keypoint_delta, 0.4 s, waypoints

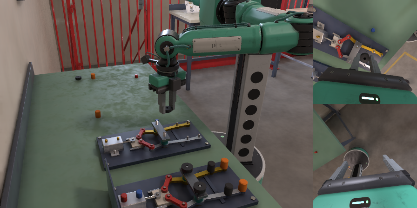R -87 253 1712, 1 100 0, 3 0 100, 110. L 33 430 789, 0 100 0, 79 -1 61, 29. Base. Camera 1397, 0 47 88, 100 0 0

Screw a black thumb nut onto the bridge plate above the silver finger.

R500500500500500499500500499 L491503428470501487529500511
